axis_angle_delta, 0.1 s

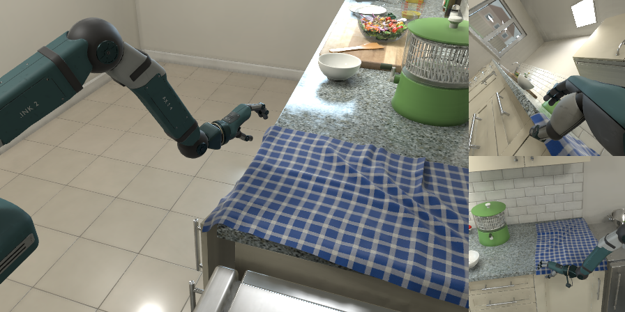R 722 -345 923, 67 -37 -64, 56 -30 77, 57, tips 15 11 124, 21 83 125, 4 83 125. Camera -310 -640 1523, 79 27 -55, 33 -94 1

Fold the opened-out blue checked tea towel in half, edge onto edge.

position: 1.0 -0.4 -1.1; rotation: -0.43 -0.90 0.00 2.8; gripper: 5.7; thumb: 0.0 0.0 0.0; index: 0.0 0.0 0.0; middle: 0.0 0.0 0.0
